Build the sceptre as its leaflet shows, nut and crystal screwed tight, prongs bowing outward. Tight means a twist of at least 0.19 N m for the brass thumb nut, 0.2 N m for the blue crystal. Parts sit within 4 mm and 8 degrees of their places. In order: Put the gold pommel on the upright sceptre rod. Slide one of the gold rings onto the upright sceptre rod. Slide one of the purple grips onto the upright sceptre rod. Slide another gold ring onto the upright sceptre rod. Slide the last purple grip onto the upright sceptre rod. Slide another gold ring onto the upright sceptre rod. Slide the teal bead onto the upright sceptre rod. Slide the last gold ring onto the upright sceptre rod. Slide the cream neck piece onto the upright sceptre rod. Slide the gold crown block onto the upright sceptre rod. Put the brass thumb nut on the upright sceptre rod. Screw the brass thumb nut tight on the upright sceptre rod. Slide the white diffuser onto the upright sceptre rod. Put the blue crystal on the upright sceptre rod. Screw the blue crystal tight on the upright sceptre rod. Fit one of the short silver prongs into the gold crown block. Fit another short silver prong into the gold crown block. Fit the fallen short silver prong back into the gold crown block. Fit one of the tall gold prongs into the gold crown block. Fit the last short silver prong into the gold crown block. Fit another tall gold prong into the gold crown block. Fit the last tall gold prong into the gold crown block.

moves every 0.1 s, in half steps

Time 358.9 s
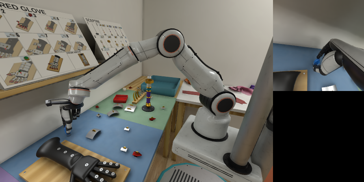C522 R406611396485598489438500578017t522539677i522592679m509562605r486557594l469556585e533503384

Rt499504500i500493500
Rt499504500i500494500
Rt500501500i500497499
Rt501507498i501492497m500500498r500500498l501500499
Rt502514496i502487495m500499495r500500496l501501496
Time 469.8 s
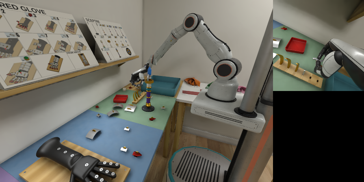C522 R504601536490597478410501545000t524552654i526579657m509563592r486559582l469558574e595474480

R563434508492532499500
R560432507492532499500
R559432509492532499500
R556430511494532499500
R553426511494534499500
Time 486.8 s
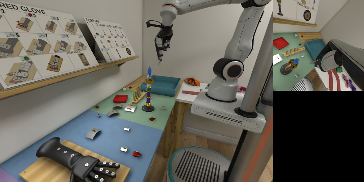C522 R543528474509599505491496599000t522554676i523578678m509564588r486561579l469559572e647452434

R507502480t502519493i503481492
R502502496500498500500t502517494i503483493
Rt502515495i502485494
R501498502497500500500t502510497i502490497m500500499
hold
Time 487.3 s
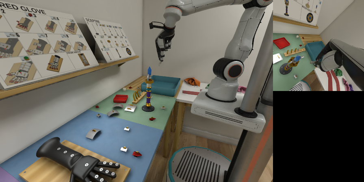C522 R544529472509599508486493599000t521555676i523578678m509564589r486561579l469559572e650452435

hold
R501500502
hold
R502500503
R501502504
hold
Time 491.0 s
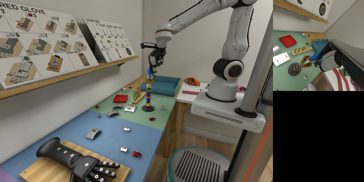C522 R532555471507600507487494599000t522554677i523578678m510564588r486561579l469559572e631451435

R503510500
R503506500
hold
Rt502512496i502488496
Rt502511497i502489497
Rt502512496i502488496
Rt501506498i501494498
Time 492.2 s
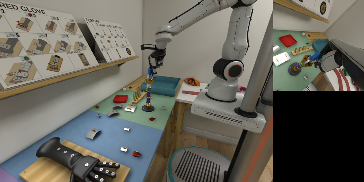C522 R532557471507600507487494599000t521552676i523581678m510564588r486561579l469559572e631451435

Rt500495500i499506500m500498506r500498505l501498505
Rm500499506l500498504
Rm499498511r500497510l501497508
Rm499499506r500499506l500499505
R509484506500496500500m500500503r500500505
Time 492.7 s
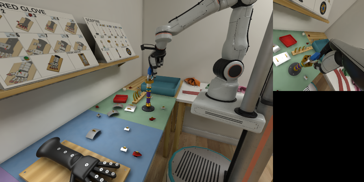C522 R532556471507600507487494599005t521547676i522587678m509562599r486558589l469556580e631451435

R523460510498490501500m500500503r500500503l500500502
R530454523496476501500r500500503l500500502
R528470541493452500500r500500503l500500502
R515498554492438499500m500500503r500499502l501500502
R497516557493438500500m500500503r500499502l501500502
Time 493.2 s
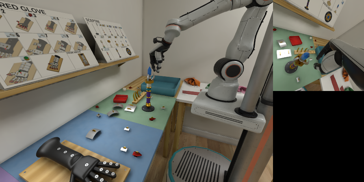C522 R537550480506600503450500587005t521547676i522587678m509561603r486558593l469556583e649452432

R483528555494442502500m500500503
R476530548497448502500m500500502l500499501
R472532543500454503500
R472534536501462504500
R473536530502466506500
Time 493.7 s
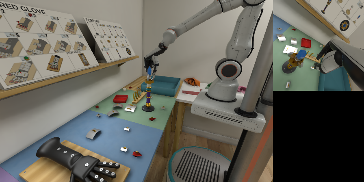C522 R530559492505600503417502556005t521547676i522587678m509561605r486557594l469555584e641451431

R473534527502468506500
R474532525502470506500
R477532522503474508500
R479530518503478508500
R482528516502480506500
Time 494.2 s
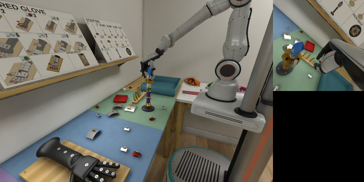C522 R523568498500600506406498533005t521547676i522587678m509561605r486557594l469555584e630451438

R481528514502478506500
R481526514502480506500
R484524512502484506500
R489516508501488504500
R495506504
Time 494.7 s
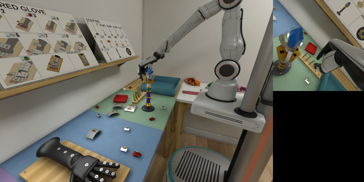C522 R518574502496600508402494518005t521547676i522587678m509561605r486557594l469555584e622452444

hold
hold
hold
hold
R500498497
hold
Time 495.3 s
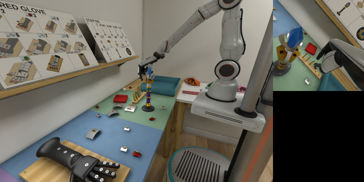C522 R518574501495600508402494518005t521547676i522587678m509561605r486557594l469555584e622452444

hold
hold
B497500500
B487498500
B475496500
B468495500
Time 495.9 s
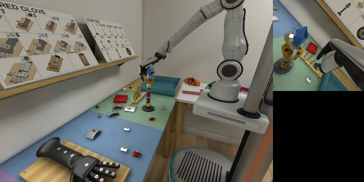C522 R523574499496600508402494518005t521547676i522587678m509561605r486557594l469555584e627452442

B473496499
B487498499
hold
hold
hold
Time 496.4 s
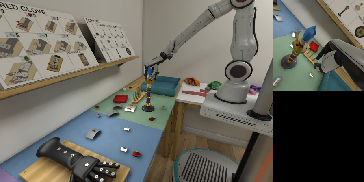C522 R529574495495600508402494519005t521547676i522587678m509561605r486557594l469555584e633452438

hold
hold
hold
R496506505500488500500
R488512511503476500500
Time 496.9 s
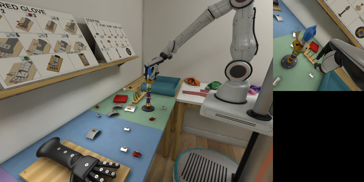C522 R529574496495600508401494515005t521547676i522587678m509561605r486557594l469555584e632452439

R480522517503462500500
R477526522504450502500
R470532527502442503500
R469532528502440503500
R467532529501438504500
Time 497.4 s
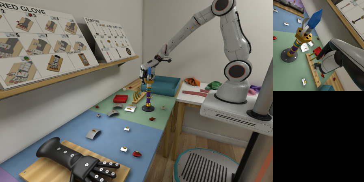C522 R521582502490599509405494468005t521547676i522587678m509561605r486557594l469555584e618459455

R465530531500438503500
R461526534498440501500
R456524535496442498500
R457520532496448495500
R459518528496454495500
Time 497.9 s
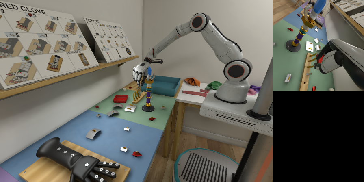C522 R510588510488599501437493422005t521547676i522587678m509561605r486557594l469555584e599479474

R468520521498466494500
R482528513499478496500
R492520506499490498500
hold
R500498500500500500500
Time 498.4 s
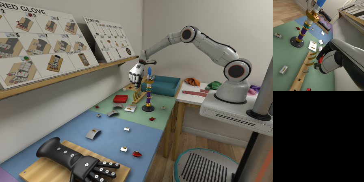C522 R505593513491600498453494412005t521547676i522587678m509561605r486557594l469555584e591493481

hold
hold
R502512499
R503526498501500502500
R503534498
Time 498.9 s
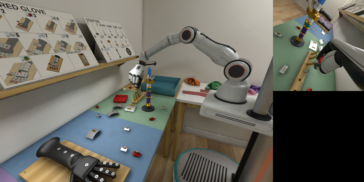C522 R505597513491600498453494412005t521547676i522587678m509561605r486557594l469555584e590494481

R504530499
R504528499
R502524499
R502512499
hold
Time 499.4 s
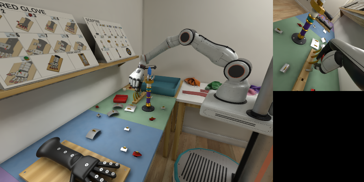C522 R505604513491600498453494412005t521547676i522586678m509561605r486557594l469555584e589497482

hold
hold
Rt500504500i500495500
hold
Rt500504500i501495500
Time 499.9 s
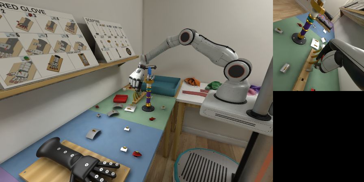C522 R505604513491600498453494412000t521550676i522582678m509561605r486557594l469555584e589496482

Rt500504500i501495500
Rt500504500i501495500
Rt500504500i501495500
Rt500503499i500495498
Rt501513496i502487495m500500497r500500497l501501497
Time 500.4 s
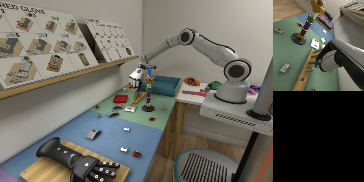C522 R505603513491600498453494412000t521553677i523578678m509561605r486557594l469555584e589496482

Rt502522492i503479491m500499495r500500496l501501496
Rt502524490i504477490r500500496
Rt502524491i504476490m500500495r500500496l501501496
Rm500500495r500500496
Rr500500496l501501497
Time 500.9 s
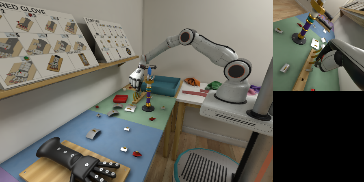C522 R505604513491600498453494412000t521554676i523577678m509561597r486557587l470557578e589496482

Rt503524491m500500496r499501496l500501497
Rm500500496r499501496l500501497
R502482499
R503454498501500502500m500501496r500501496l500501497
R516428491505500506500
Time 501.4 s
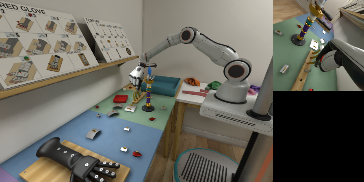C522 R505597513489599499453494412000t521554676i523577678m509562592r486558581l469559574e590494481

R533416481508502511500
R546414468509500516500m500502498r500502499
R548418454509496516500
R540418440508488514500
R517420430503480508500
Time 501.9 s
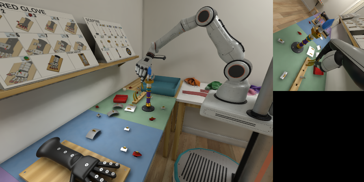C522 R515575502475597507458496409000t521554676i523577678m509564589r486560580l469559573e606470467

R498422427501472502500
R485424424498468497500
R483424423497466492500
R483426420496464491500
R484432422494464489500
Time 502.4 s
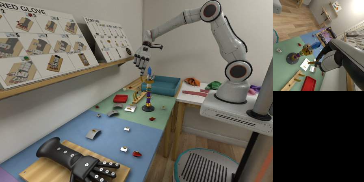C522 R511555480477597499488496401000t521554676i523577678m509564589r486560580l469559573e607465457

R491438424494468485500
R499450436495472484500
R511466454496480488500
R515484474497488492500
R512494489
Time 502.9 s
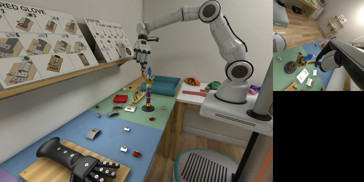C522 R513545467486599494506495400000t521554676i523577678m509564589r486560580l469559573e603466454

R505498496498498497500
hold
hold
R504500499
R510500500
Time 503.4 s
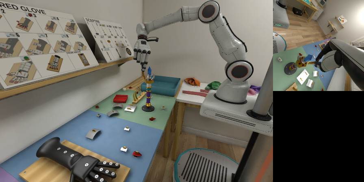C522 R514545467487599493507494400000t521554676i523577678m509564589r486560580l469559573e602466454

R513500500
R514498502
R513498500
R513500500
R511504502
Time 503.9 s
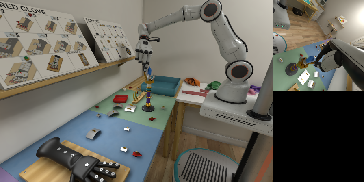C522 R516546467487599493507494400000t521554676i523577678m509564589r486560580l469559573e604465453

R508508501
R503508500
R503510500
R504510499
R504508499
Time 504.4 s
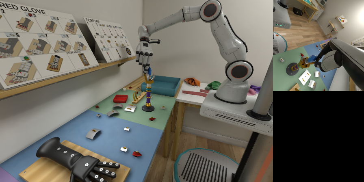C522 R517549468487599493507494400000t521554676i523577678m509564589r486560580l469559573e604465453

R503508500
R503510500
R503508500
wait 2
Rt502515495i502486495
Rt500502499i500498499
Rt500499500i500501500
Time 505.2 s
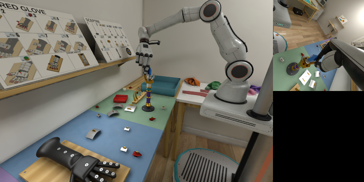C522 R517551468487599493507494400000t521554676i523577678m509564589r486560580l469559573e604465454

Rt500498500i500501500
Ri500502500
Rt501498500i500502500
Rt501495500i499507500m500498504r500499502l500499502
Rm500499505r500495505l500499505
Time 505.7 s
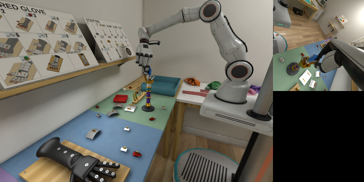C522 R517551468487599493507494400001t521550676i523581678m510564590r486560580l469559573e604465454

Rm499498510r500498509l501496506
Rm499500507r500499506l501498507
R497490500m499501506r500500504l500500504
R484472505500504500500m500500503r500500503l500501504
R472470519500514500500m500500503r500500503l500500503
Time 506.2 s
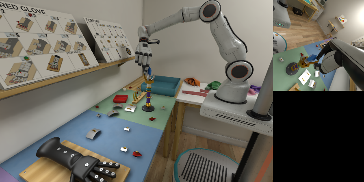C522 R515548468487599493505494400006t522547676i522586678m509563601r486557589l469557581e603466454

R463502545499528498500m500500503r500500503
R467540567497536500500m500500503r500500503
R482564573498534501500l501499501
R499572568500528503500m500499502
R509576568501524504500
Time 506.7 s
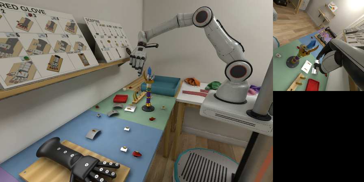C522 R508559484488599495478492403006t522547676i522586678m509562605r486557593l470555584e599472462

R513578568502522506500
R516580568502520506500
R517580567501518504500
R515576566501516502500
R513576568502514499500
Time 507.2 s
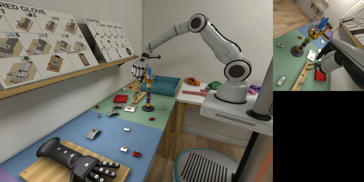C522 R511580502485599496461491408006t522547676i522586678m509562605r486557593l470555585e598479473

R507574570503512498500
R501572572502510496500
R493562565501508494500
R492554553500504493500
R494546532501502494500
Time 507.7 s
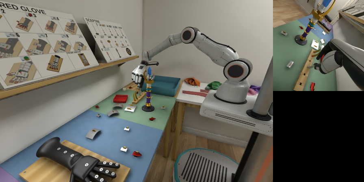C522 R510597520490599496454492412006t522547676i522586678m509562605r486557593l470555585e592496485

R498534517
R501514504
R503502500
hold
hold
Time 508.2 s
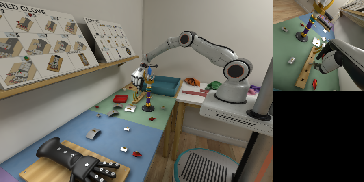C522 R510602522491600497454493412006t522547676i522586678m509562605r486557593l470555585e591500487

R500516500
R498532501501502502500
R500538500
R502528499
R502516499
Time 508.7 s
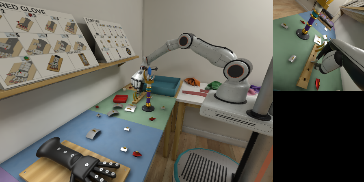C522 R509609522491600498453494412006t522547676i522586678m509562605r486557593l470555585e590503488

R500504500501500502500
hold
hold
Rt500501500i500497500
Rt500504500i501495500
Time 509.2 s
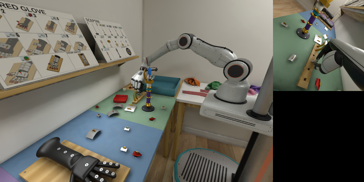C522 R509610522491600498453494412005t522547676i522585678m509562605r486557593l470555585e590503488

hold
Ri501495500
Rt500503500i500495500
Rt500503500i500495500
Ri500495500
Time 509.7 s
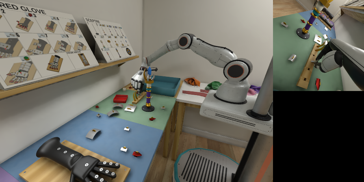C522 R509610522491600498453494412000t522552676i523578679m509562605r486557593l470555585e590503488

Rt500503499i501495498
Rt501512496i502487495m500500497r500500497l500501497
Rt502521492i504479491m500499495r500500496l501500496
Rt502524491i504477490r500500496l501501496
Ri504476490m500500495r500500496l501501496
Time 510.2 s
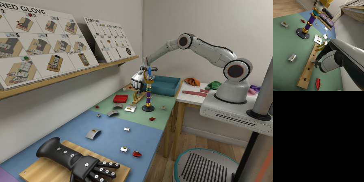C522 R509610522491600498453494412000t522554676i523577678m509561601r486557590l470556581e590503488

Rt502522492m500500495r499500496l501501496
Rr499500496
Rm500500496r500501496l500501497
R502492499m500500496r500501496l500501497
R503470498
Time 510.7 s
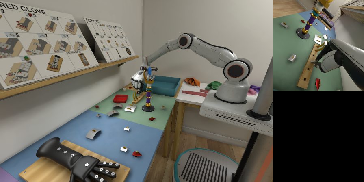C522 R509609522491600498453494412000t522553676i523576678m509561594r486557583l470558575e590503488

R505444494501504502500m500501496r499501497l500501497
R510426480504512505500
R517420465506518508500
R520420453506522511500m500502498r500502499l500501499
R523426443506524511500
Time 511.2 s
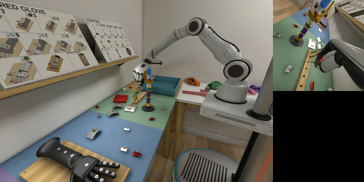C522 R512590515484599504440494420000t521553676i523576678m509564590r486559580l469559573e599482478

R522430436504524509500
R516426431504522505500r499502499
R510420430500518500500
R505420434496514498500
R503420433496512498500
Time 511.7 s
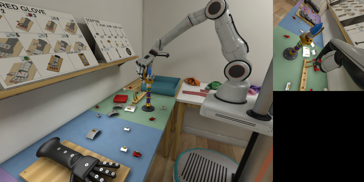C522 R515569497482598509427493432000t521553676i523576678m509564590r485561579l469560572e614462458

R500422433495510496500
R501424434495510494500
R503432440495508494500
R507450450495506496500
R512472459
